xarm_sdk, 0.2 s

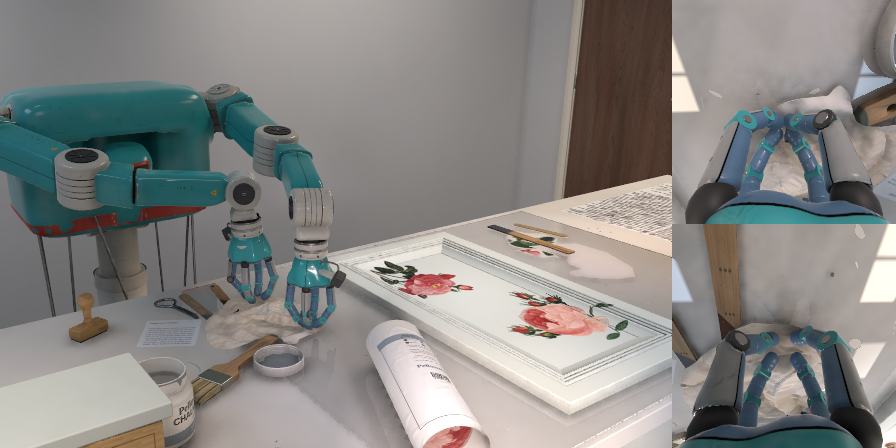R 470 120 15, 5 6 -100, 70 71 8, 21, tips 0 -16 122, 18 0 123, 0 18 123, -18 0 123. L 637 143 12, 6 -5 -100, 70 -71 8, 5, tips 0 8 119, 9 0 119, 0 -10 120, -9 0 119. Camera 1605 -476 566, -78 54 -30, 57 82 1
right.set_servo_cartesian([470.4, 119.9, 14.9, 175.5, -0.5, 135.2])
right.set_gripper_position(141)
right.move_thumb(0.0, -15.8, 122.1)
right.move_index(18.1, 0.0, 123.1)
right.move_middle(0.0, 18.5, 122.9)
right.move_ring(-17.8, 0.0, 122.9)
left.set_servo_cartesian([637.3, 143.2, 12.5, 175.4, -0.3, 44.9])
left.set_gripper_position(33)
left.move_thumb(0.0, 8.3, 119.5)
left.move_index(8.6, 0.0, 119.3)
left.move_middle(0.0, -10.0, 119.7)
left.move_ring(-9.2, 0.0, 119.4)

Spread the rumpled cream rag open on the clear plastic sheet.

right.set_servo_cartesian([470.5, 119.4, 12.6, 175.5, -0.5, 135.2])
right.set_gripper_position(0)
right.move_thumb(0.0, -0.8, 114.1)
right.move_index(-6.9, 0.0, 109.1)
right.move_middle(0.0, -6.5, 108.9)
right.move_ring(7.2, 0.0, 108.9)
left.set_servo_cartesian([637.5, 143.2, 12.3, 175.4, -0.3, 44.9])
left.set_gripper_position(0)
left.move_thumb(0.0, 2.3, 116.5)
left.move_index(-1.4, 0.0, 113.3)
left.move_middle(0.0, 2.0, 113.8)
left.move_ring(0.8, 0.0, 113.4)
